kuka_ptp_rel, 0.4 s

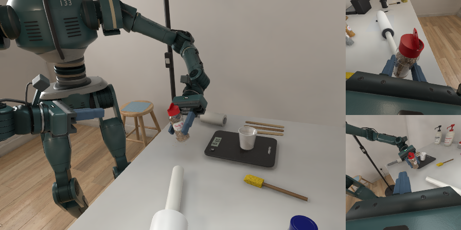R joints 64 3 -58 38 -53 81 -92, 533 88 239, -33 91 -26, 94 34 0, 0. L joints 18 62 -36 89 120 -33 95, 520 303 125, 59 -64 -50, -80 -56 -23, 40. Torso joints 430. Camera 1112 93 478, -86 28 -43, 35 93 -8

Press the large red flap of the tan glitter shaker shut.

R: PTP_REL {A1 -0.06, A2 -3.67, A3 -0.54, A4 -2.58, A5 -0.63, A6 -1.85, A7 -0.70}
L: PTP_REL {A1 4.63, A2 -7.38, A3 -5.68, A4 0.03, A5 -1.01, A6 -5.57, A7 4.22}
L: GRIP(0.5)
